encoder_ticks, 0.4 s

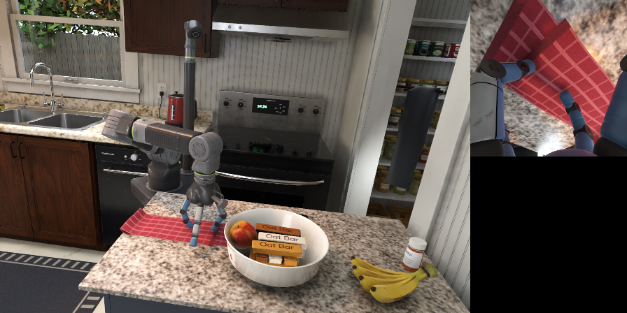R joints 63 60 88 88 120 -89 -22, 527 -122 938, 0 0 -100, -70 -71 0, 55, tips 0 -35 147, 115 0 129, 0 35 146, -115 0 129. Camera 1206 -574 1444, -73 60 -32, 62 78 7
2769,2731,3047,3044,3411,1031,1799,55,0,-35,147,115,0,129,0,35,146,-115,0,129

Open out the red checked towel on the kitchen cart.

2769,2741,3036,3057,3402,1047,1804,55,0,-35,147,115,0,129,0,36,146,-115,0,129
